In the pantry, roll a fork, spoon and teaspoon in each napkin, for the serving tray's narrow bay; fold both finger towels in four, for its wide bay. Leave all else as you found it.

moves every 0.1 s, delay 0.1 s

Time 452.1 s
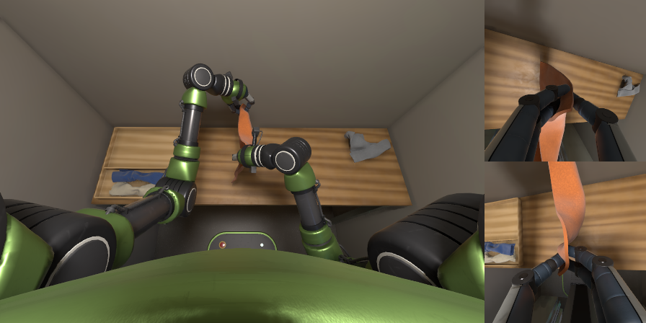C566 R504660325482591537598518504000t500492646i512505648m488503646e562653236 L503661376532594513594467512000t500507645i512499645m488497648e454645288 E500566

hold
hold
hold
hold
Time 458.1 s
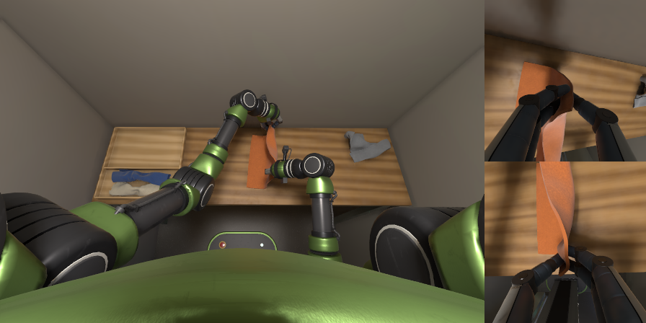C566 R535694324490596526599511500000t500492646i512505648m488503646e556651224 L534694379526596513596473505000t500507645i512499645m488497648e466641292 E500566

R522520499 L522518498
R523520500 L522518498
R522519500 L522518498
R520516500 L519515499
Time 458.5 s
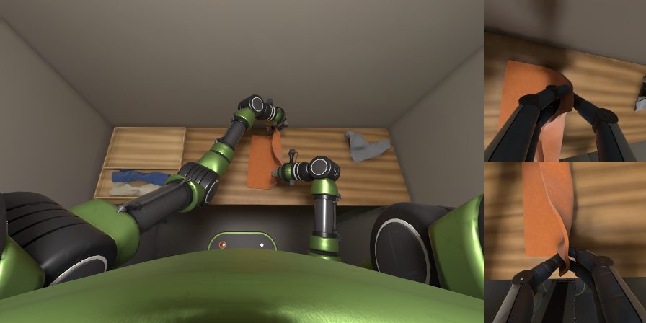C566 R542701324490596526599511499000t500492646i512505648m488503646e553651224 L542700379526596513596473505000t500507645i512499645m488497648e470638295 E500566

R516513499 L515512499
L510507499
hold
R501500499500500499500
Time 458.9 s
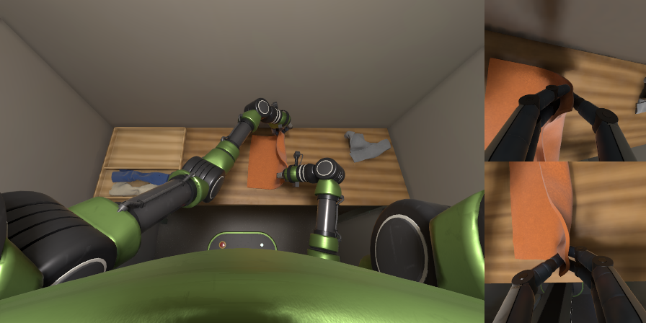C566 R547705324490596526599511499000t500492646i512505648m488503646e551652225 L546704379526596513596473505000t500507645i512499645m488497648e473635297 E500566

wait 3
R499500499 L499499499
hold
L498498499
hold
hold
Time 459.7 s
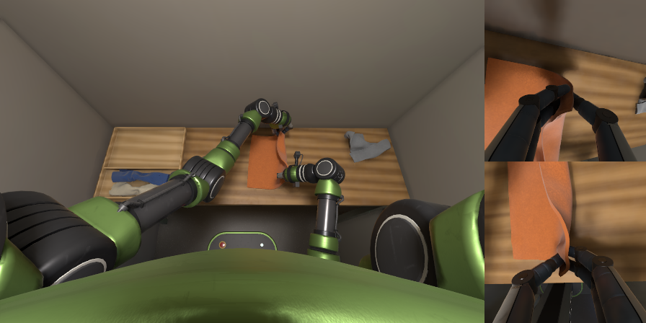C566 R547705324491596526600510500000t500492646i512505648m488503646e551652225 L547704379526596513596473505000t500507645i512499645m488497648e474635297 E500566

hold
hold
R496500499 L497500499
R492500499500501499500 L493501500500501499500
R485501499500501498500 L489503500500502498500
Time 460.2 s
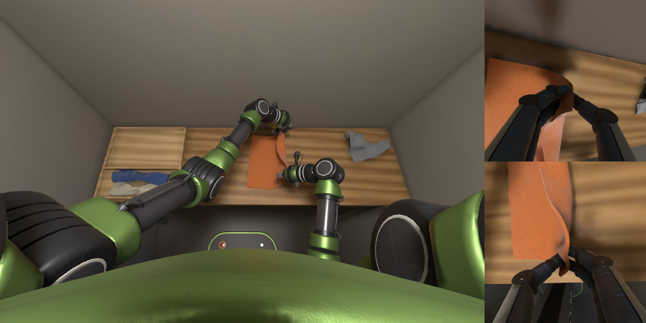C566 R547705324491596526600510499000t500492646i512505648m488503646e551652225 L546704379526596513596473505000t500507645i512499645m488497648e474635297 E500566

R480502499500502496500 L485504501500503497500
R476502498500502496500 L483505500500503497500
R475503498500502496500 L481506501500503497500
R475503498501502496500 L481507501500503497500
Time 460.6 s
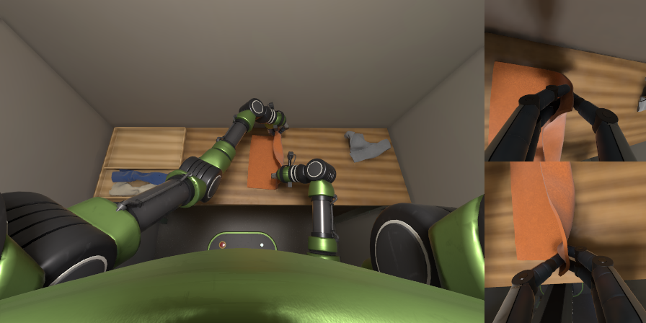C566 R541706324495596526600506497000t500492646i512505648m488503646e554651224 L542706380529595512595470502000t500507645i512499645m488497648e471636298 E500566

R475504498501502496500 L481508501500503497500
R475505498501502496500 L481508502
R476507499500502496500 L482509502500502498500
R477509499500502496500 L483510501500502498500
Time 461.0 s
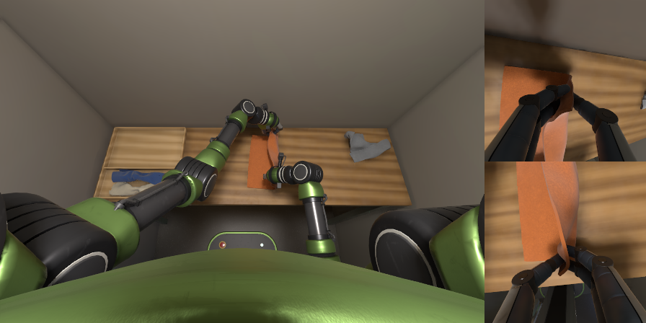C566 R534707324500596527600501495000t500492646i512505648m488503646e558651222 L536708380533594511595467500000t500507645i512499645m488497648e468636298 E500566

R478510500500502496500 L483510501501503497500
R478511500500502496500 L483511501
R478512500500502496500 L482511501500503497500
R478513500501502496500 L483512501
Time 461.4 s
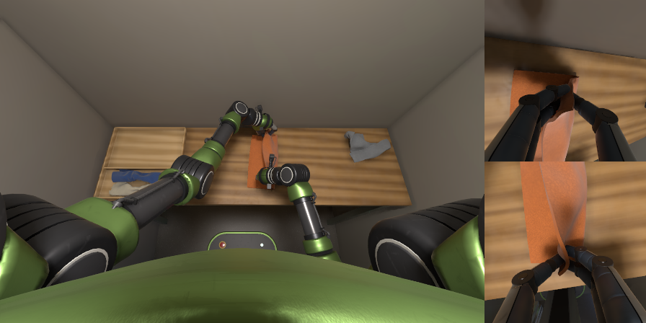C566 R527711324505596526600497493000t500492646i512505648m488503646e562651224 L531712381535593511594465497000t500507645i512499645m488497648e466636299 E500566

R479513499501502496500 L484512501500502498500
R479514499501502496500 L485513501500502498500
R480515500500502496500 L486513500501503498500
R481516500500502496500 L486514500500503497500
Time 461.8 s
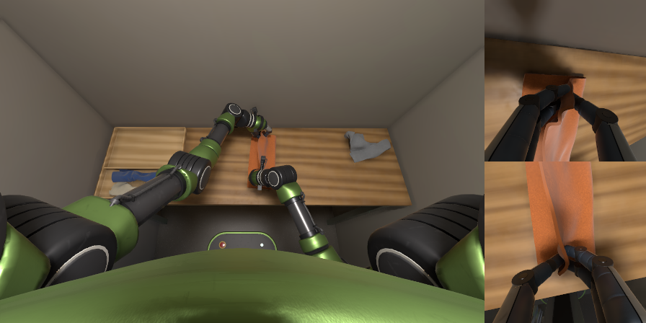C566 R521715324510596526599492490000t500493646i512505648m488503646e564652228 L527716382538592510593463495000t500507645i512499645m488497648e464635302 E500566

R483517500500502496500 L487515500
R486514500500502496500 L489513500500502498500
R490511500 L491510499
R494507499500501498500 L494506499
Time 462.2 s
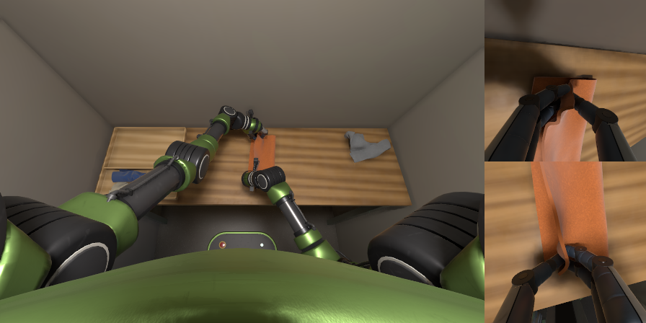C566 R516720325515595526598487488000t500493646i512505648m488503646e564653232 L523721382540591509591460493000t500507645i512499645m488497648e464630308 E500566

hold
hold
hold
hold
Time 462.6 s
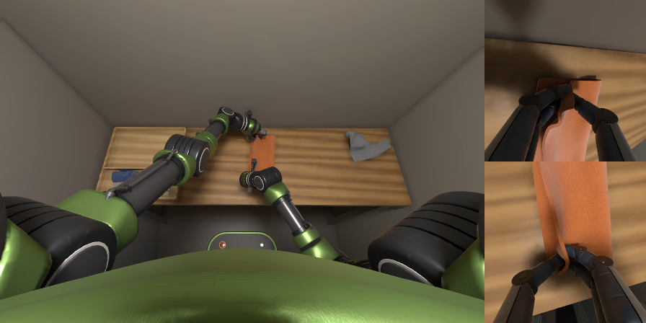C566 R515722324517595526598486488000t500493646i512505648m488503646e564653234 L522722382541591509591460492000t500507645i512499645m488497648e464627311 E500566

hold
hold
hold
L500498497
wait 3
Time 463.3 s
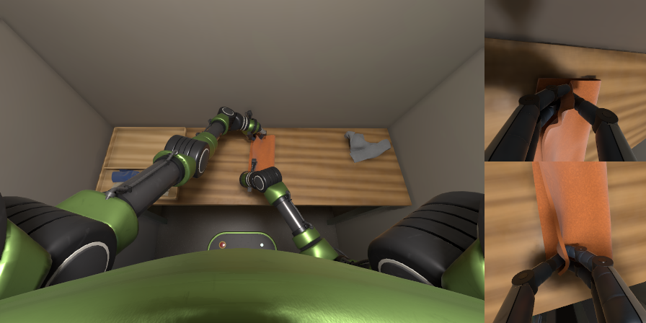C566 R515722325517595526598486488000t500493646i512505648m488503646e564653234 L522722382541591509591460492000t500507645i512499645m488497648e464628310 E500566

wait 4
R499500499t500527483i500477487m500480488 L499499498t500473483i500518490m500524486
R499501499t500515491i500489493m500491494 L499500498t500485491i500506495m500511493
R498501499t500495498i500507498m500509499 L498500498t500505498i500489500m500490499
R497500499t500484500i500517499m500515500 L497499499500500499500t500517500i500485501m500479500
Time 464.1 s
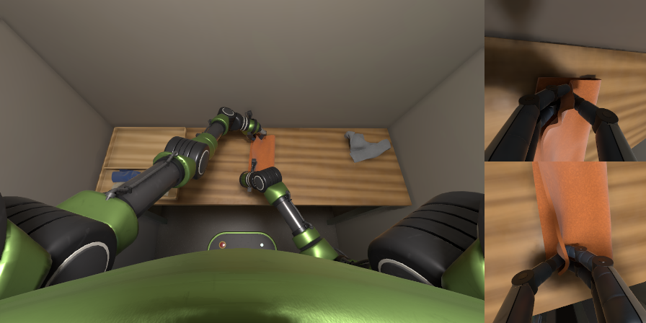C566 R515722325517595526598486488000t500492645i512505648m488503646e564653234 L522722382541591509591460492000t500507645i512499645m488496648e464628310 E500566

R495498499t500482501i500518500m500521501 L495498499t500519501i500480502m500481499
R492497499t500485501i500515500m500517501 L493496499t500516501i500482501m500486499
R487495499t500494500i500506500m500508500 L488494498t500506500i500490500m500494499
R484493499t500499500m500502500 L484492497t500501500i500496500
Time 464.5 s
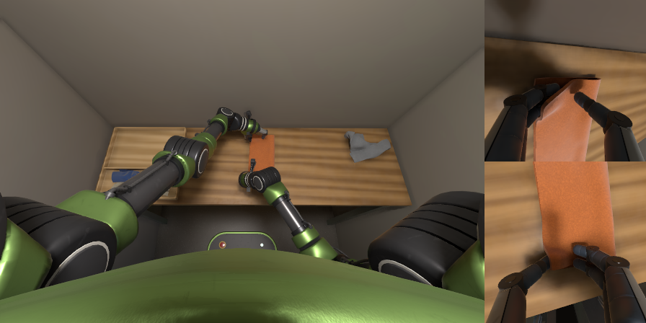C566 R513722325517595526598486488028t500476645i512522646m488521646e564653234 L521722382541591509591459492027t500524645i512480646m488478647e463628310 E500566

R482488499t500501500 L481488498m500500501
R482484500i500499500 L481484498t500499500i500501500m500501500
R484477500 L483479496
R489472499 L485474493t500499500
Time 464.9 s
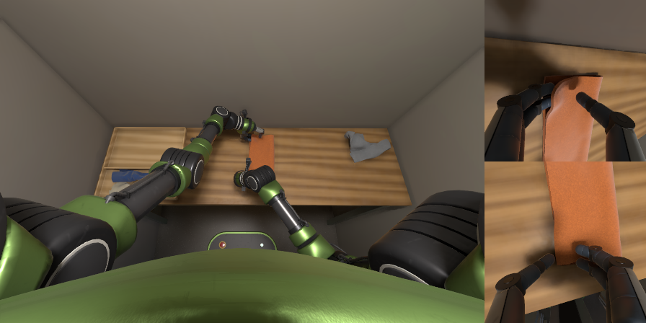C566 R508719325517595526598486488031t500475645i512524646m488524646e564653237 L516719382541591509591459492032t500525645i512476646m488476647e459634304 E500566

R499467499 L488468490
R509464498 L492464488
R518463498 L497463487
R522464499 L500465487
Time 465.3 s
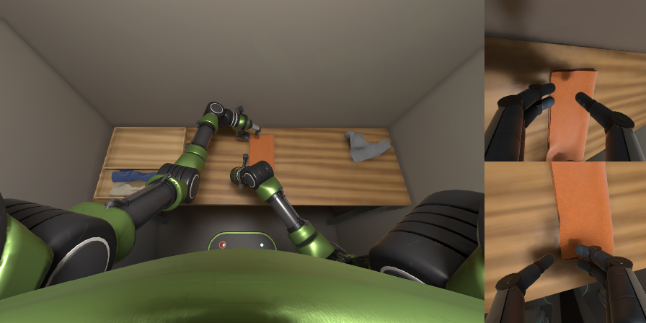C566 R507709325516595526598486488031t500476645i512523646m488524646e564654237 L512711379541591509591459492030t500524645i512477646m488477646e456641295 E500566

R517474499 L501475490
R510485499 L501485494
R504494499
hold
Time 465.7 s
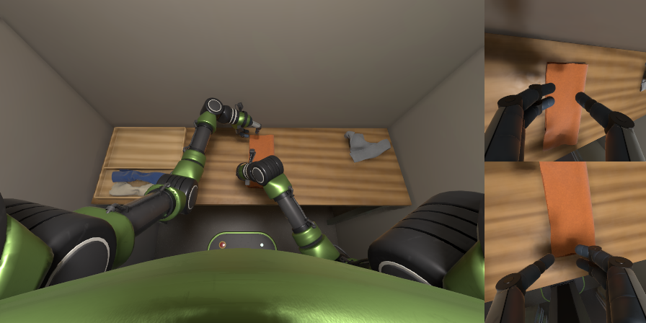C566 R512700325516595526598487488031t500476645i512523646m488524646e564653235 L512702377541591509591459492030t500524645i512477646m488477646e455644289 E500566

hold
hold
hold
hold
L500500499
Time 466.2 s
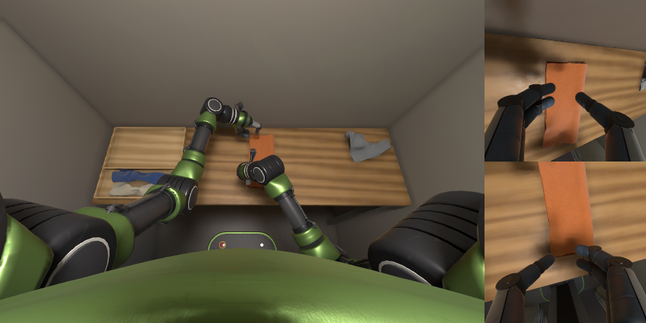C566 R513700325517595526598486488031t500476645i512523646m488524646e564653234 L512701376541591509591459492030t500524645i512477646m488477646e455644289 E500566

L500500500
hold
hold
hold
hold
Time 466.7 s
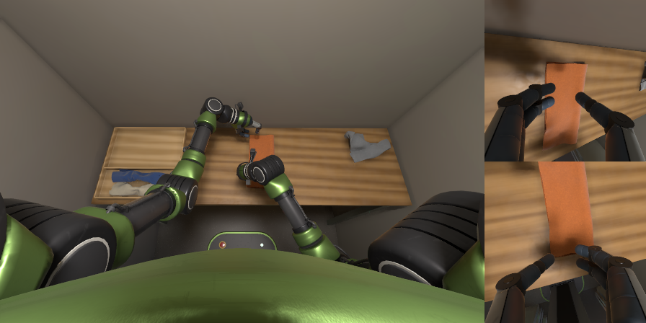C566 R513700325517595526598486488031t500476645i512523646m488524646e564653234 L512702377541591509591459492030t500524645i512477646m488477646e455644289 E500566

R509498501500502501500t500491500i500509500m500509500 L503498499501499499500t500509500i500491500m500491500
R520496503500505503500t500485500i500515500m500515500 L507497499503498497500t500510500i500490500m500490500
R536493505499508505500m500513500 L512496498504496495500
R548491507499511507500t500492500m500508500 L516495498506494493500
R556489509499513508500 L518494498506492492500
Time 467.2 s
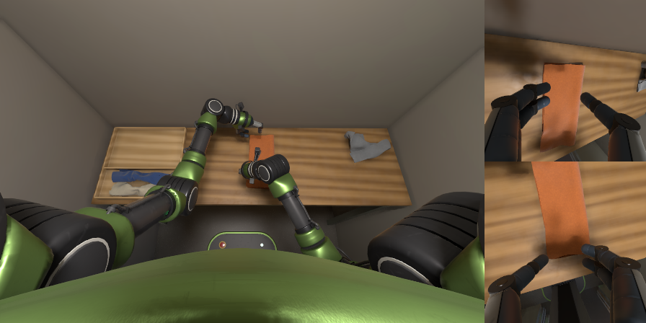C566 R517699326515596525598489484054t500464645i512534646m488535647e564653232 L514701377543589511590457493047t500533645i512469646m488469647e455645288 E500566

R559488510499514508500 L518493498507491492500
R560487511499514508500 L516492498507491492500
R561487511499514507500 L515492497506491492500
R561488511499515507500 L513491497506491492500
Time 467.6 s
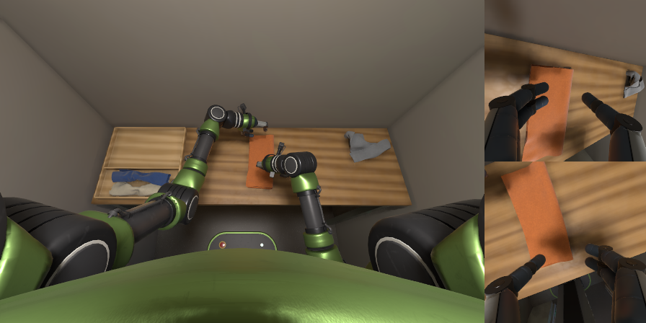C566 R535696329509597522595497470059t500461645i512537646m488538647e559652227 L519699377549585521587450498050t500534645i512467646m488467647e455647283 E500566

R561489510499515507500 L512491497506491492500
R561491510499515507500 L510490496506490492500
R561493510499515507500 L509491496505490492500
R562494512499515506500 L507491495505490492500
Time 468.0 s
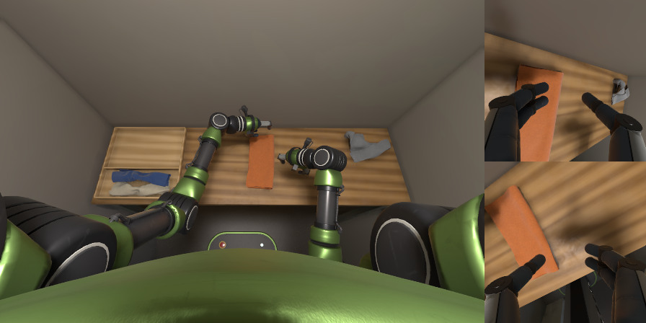C566 R554692332504598519589505455059t500461645i512538646m488538647e553653230 L523696376553579531582443503050t500534645i512467646m488467647e455649276 E500566

R562495512498516506500 L507490495504490492500
R561498513498517504500 L505491494504489493500
R561501514497519503500 L504490495504489493500
R560505514497519502500 L501491493503488493500
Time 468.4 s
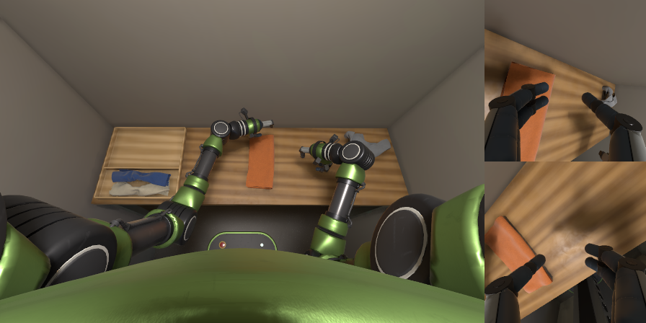C566 R573691337500598517580511441059t500461645i512538646m488538647e552654239 L526693376555573541577436509050t500534645i512467646m488467647e454651270 E500566

R561508514497520502500 L500490493503488493500
R560510515497520502500 L498491492502488493500
R560510516497520502500 L496492491502488494500
R560509517497520501500 L494493490501488494500
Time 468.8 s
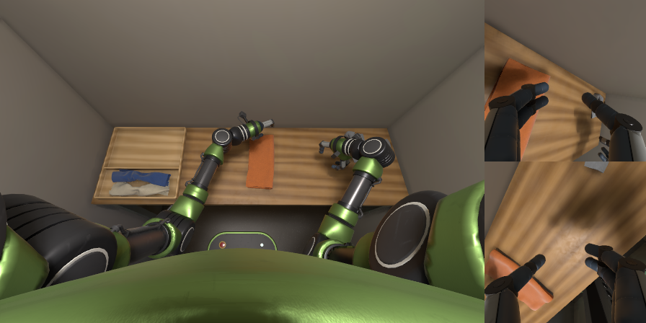C566 R592693341500599514565511425060t500461645i512538646m488538647e557654249 L526690374555567550570431516050t500534645i512467646m488467647e452653263 E500566

R561509517497519501500 L492494489501488494500
R561509517497520501500 L491494489500488494500
R561509516497520502500 L490495488500488495500
R561509516497520502500 L488496487499488495500
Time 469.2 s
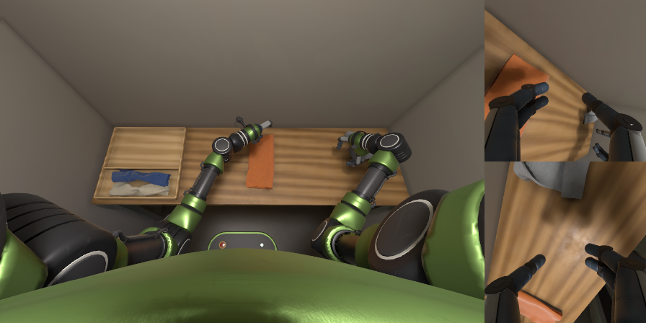C566 R611697347500599510548509413060t500461645i512538646m488538647e566653259 L524688371552563557563426524050t500534645i512467646m488467647e449654256 E500566

R558508515497519501500 L487496487498488496500
R550506514498516501500 L488497488498489496500
R539504511498513500500 L490498491498491497500
R524501507499509500500 L493499494
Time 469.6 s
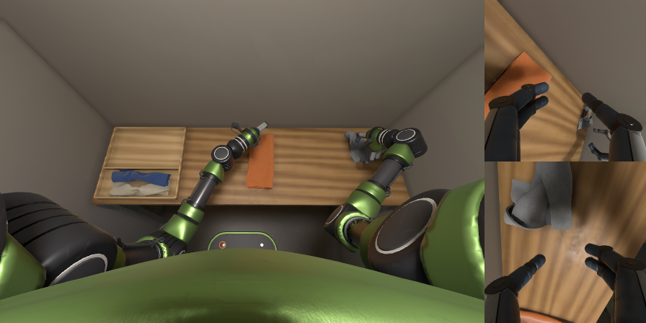C566 R630700352499600507529507404060t500461645i512538646m488538647e576650269 L520687368547562563556424533050t500534645i512467646m488467647e447654250 E500566

L496499496
hold
hold
hold
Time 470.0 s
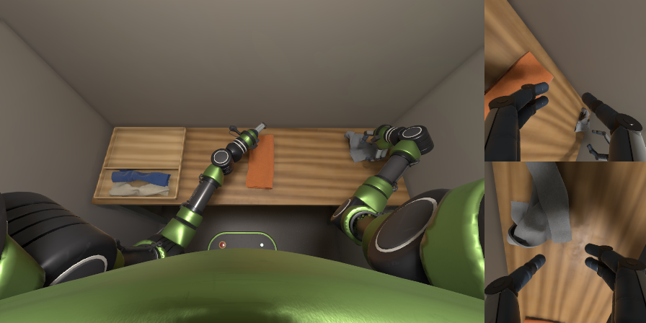C566 R636700354499600506521506402060t500461645i512538646m488538647e579648272 L519687366545562564553424537050t500534645i512467646m488467647e445654247 E500566

R499499500
L499499500
L499498503500498499500
L498497508499494498500
L497496515498489497500
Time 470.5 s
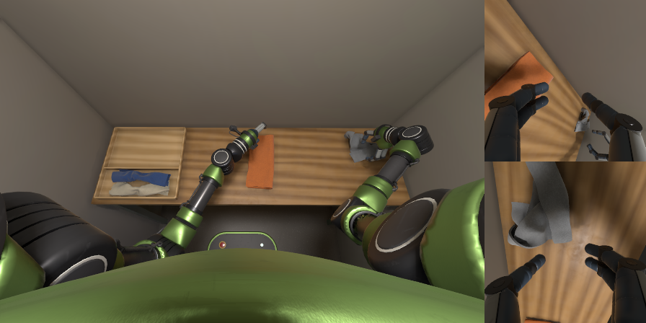C566 R636700354500600506521506402060t500461645i512538646m488538647e580648272 L519687367545562564553424537050t500534645i512467646m488467647e446654248 E500566

L496497520496485495500
L494499525494480495500
L493503526490477495500
L493509523486474496500
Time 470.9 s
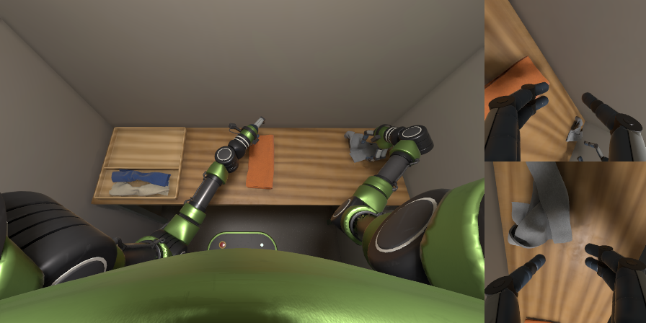C566 R636700354500600506521506402060t500461645i512538646m488538647e580648272 L518686373539563568544423546050t500534645i512467646m488467647e447654251 E500566

L494516517481473497500
L497524506476474498500
L501529495472476500500
L506533483468479502500
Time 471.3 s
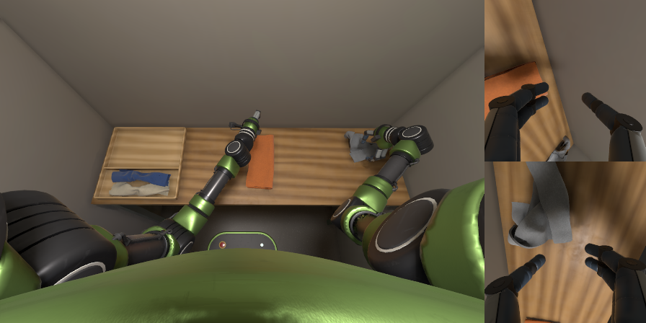C566 R636700354500600506521506402060t500461645i512538646m488538647e580648272 L516691379523573564524432569050t500534645i512467646m488467647e452654258 E500566

L510533472466482504500
L514530462465487506500
L516525456466491507500
L516519454468494506500
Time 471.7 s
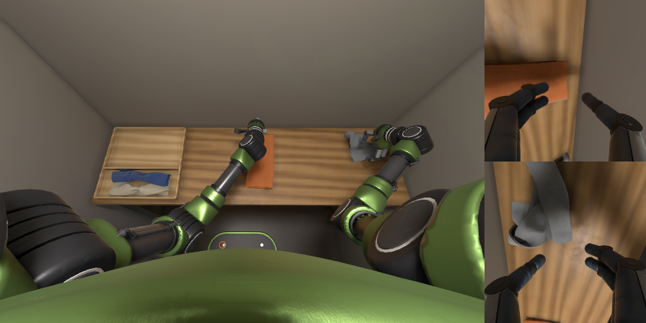C566 R636700354500600506521506402060t500461645i512538646m488538647e579648272 L518702372509592539508460591050t500534645i512467646m488467647e459652265 E500566

L515513457472497506500
L512507463477499504500
L508504473484500503500
L504501483490500502500
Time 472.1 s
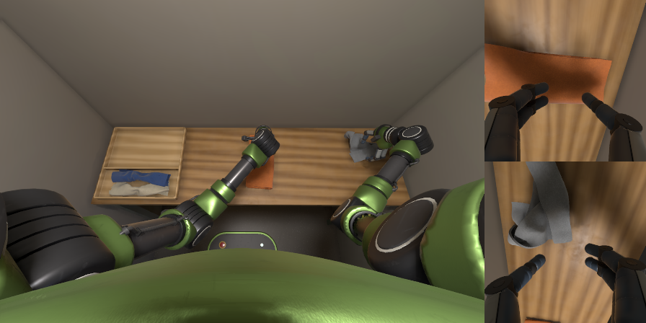C566 R636700354500600506521506402060t500461645i512538646m488538647e579648272 L523707358502600509505491599050t500534645i512467646m488467647e465650270 E500566

hold
L500499497
hold
hold
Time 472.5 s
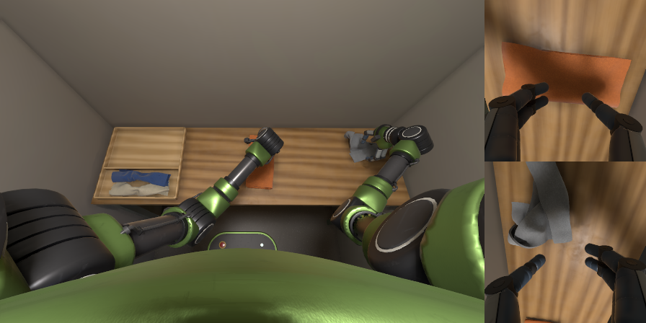C566 R636700354500600506521506402060t500461645i512538646m488538647e579648272 L524708354500600500505500600050t500534645i512467646m488467647e466649271 E500566

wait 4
L498499499
hold
hold
hold
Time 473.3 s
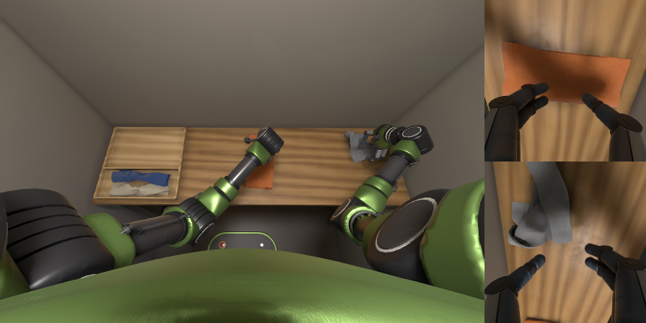C566 R636700354500600506521506402060t500461645i512538646m488538647e579648272 L524708354500600500505500600050t500534645i512467646m488467647e466649271 E500566

L499500499
L499502499
L499505499
L499509499
L499513498500501499500
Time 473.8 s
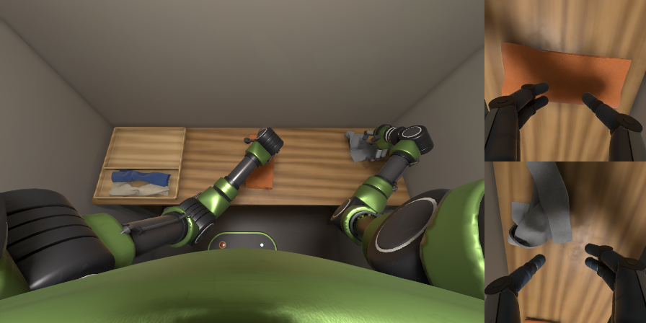C566 R636700354500600506521506402060t500461645i512538646m488538647e579648272 L524709354500600500505500600050t500534645i512467646m488467647e466649271 E500566

L498516498
L498517498
L498517498
L498516498
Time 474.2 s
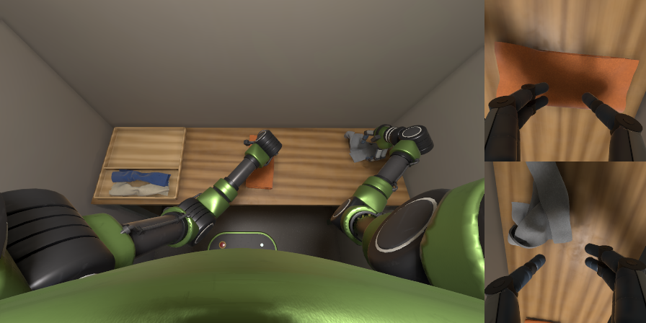C566 R636700354500600506521506402060t500461645i512538646m488538647e579648272 L524713354500600500506500600050t500534645i512467646m488467647e466649271 E500566

L498516498500501500500
L499516499
L499516499
L500515499
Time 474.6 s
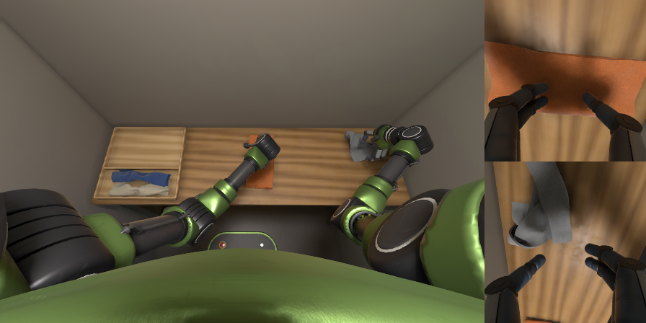C566 R636700354500600506521506402060t500461645i512538646m488538647e579648272 L523719354500600500507500600050t500534645i512467646m488467647e466649271 E500566

L499513499
L499510498
hold
hold
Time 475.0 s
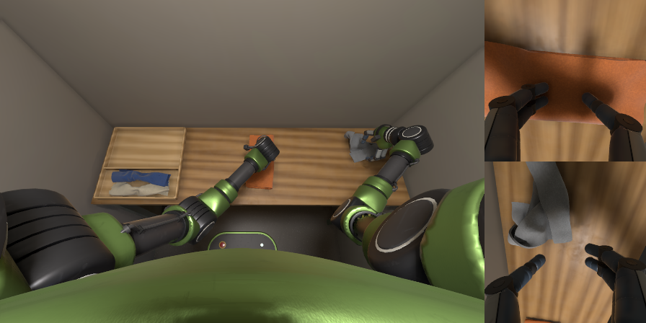C566 R636700354500600506521506402060t500461645i512538646m488538647e579648272 L524723354500600500507500600050t500534645i512467646m488467647e467649272 E500566

L499501499
hold
hold
hold
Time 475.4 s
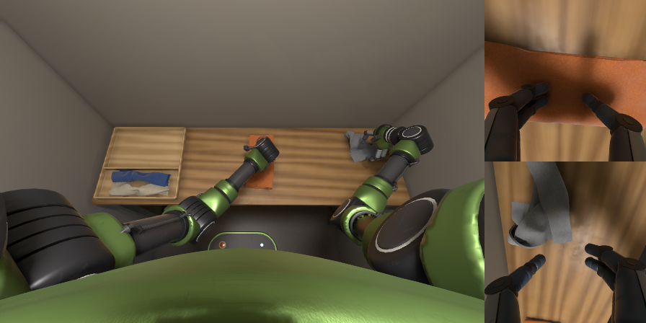C566 R636700354500600506521506402060t500461645i512538646m488538647e579648272 L524724354500600500507500600050t500534645i512467646m488467646e467649272 E500566

hold
L499501499
L499502499i500500501
Lt500500501
L499502499
hold
L499503499i500499500
R499499499 Lm500500501
hold
Lt500501500
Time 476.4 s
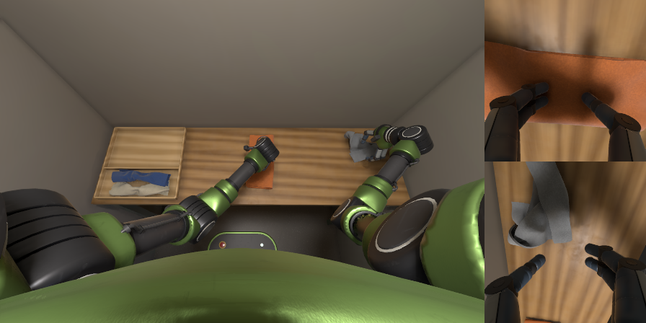C566 R636700354500600506521506402060t500461645i512538646m488538647e579648272 L524724354500600500507500600050t500534646i512467647m488467647e467648273 E500566

hold
Lt500501499
Lt500495500i500504500m500505500
Lt500495500i500505500
Lm500506500
Lt500495500i500505500m500506500
Lt500495500i500505500m500506500
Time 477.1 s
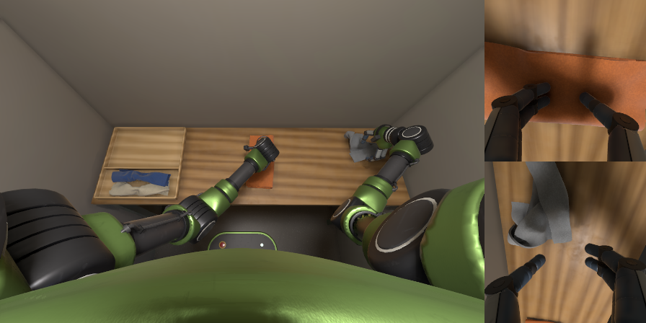C566 R636700354500600506521506402060t500461645i512538646m488538647e579648272 L524724354500600500507500600043t500530646i512470647m488470647e467648273 E500566

Lt500495500i500505500m500506500
Lt500495500i500505500m500506500
Lt500495500i500505500m500506500
Lt500494500i500505500m500506500
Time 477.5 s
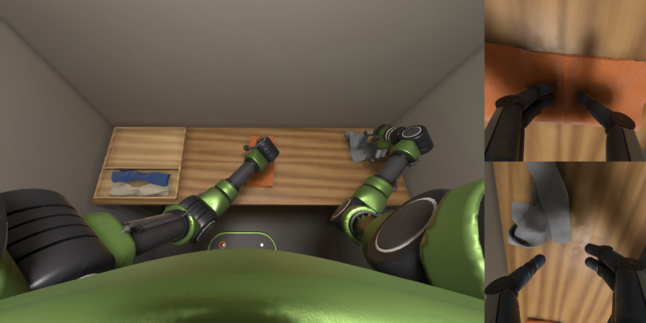C566 R636700354500600506521506402060t500461645i512538646m488538647e579648272 L524724354500600500507500600034t500525646i512475647m488475647e467648273 E500566

Lt500494500i500505500m500506500
Lt500494500i500505500m500506500
Lt500494500i500505500m500506500
L498503498t500494500i500505500m500506500
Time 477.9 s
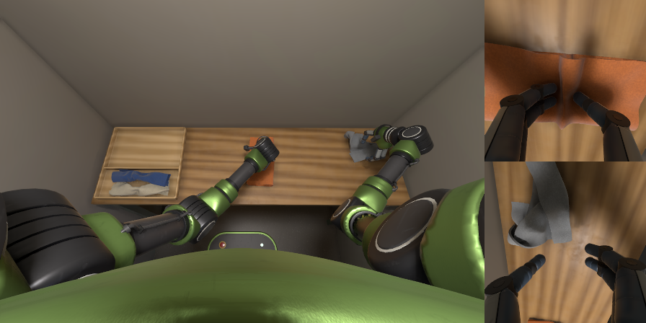C566 R636700354500600506521506402060t500461645i512538646m488538647e579648272 L524724354501600500507500600023t500520646i512480647m488480647e467648273 E500566

Lt500494499i500505500m500506499
Lt500494499i500505500m500506499
Lt500494499i500505500m500506499
Lt500494500i500505500m500506500
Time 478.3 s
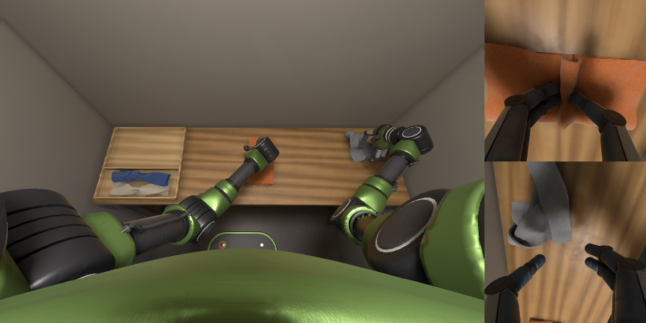C566 R636700354500600506521506402060t500461645i512538646m488538647e579648272 L524724354501600500507500600014t500515646i512484647m488484647e467648273 E500566

Lt500500499i500506500
Lt500500499m500501499
Lt500500499i500507499m500501499
Li500507499
Lt500496499i500504498m500504499
L498503499501501500500t500488495i500510495m500511496
Lt500479490i500517492m500518493
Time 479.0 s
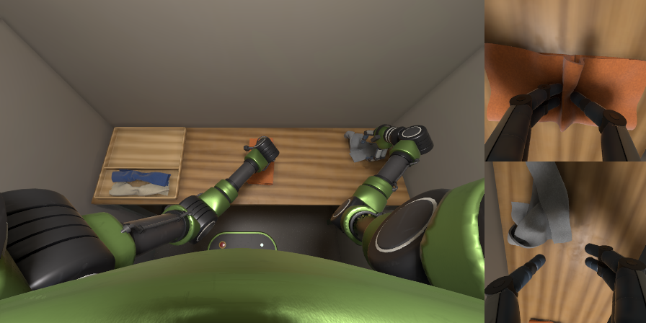C566 R636700354500600506521506402060t500461645i512538646m488538647e579648272 L524724354500600500507500600012t500516646i512488647m488486647e467648273 E500566

Lt500473485i500522490m500522490
L498501499
Li500519491
L498499500
